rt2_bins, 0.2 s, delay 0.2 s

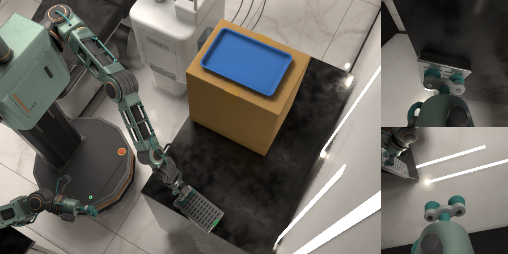R 541 -262 278, 95 30 0, 0 -1 100, 40. L 738 -19 39, 51 -9 -85, 19 98 1, 40. Camera 1011 -346 1587, -24 35 -91, 87 50 -4

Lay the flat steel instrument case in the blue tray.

0 128 128 128 128 128 128 0 128 128 128 128 128 128 0
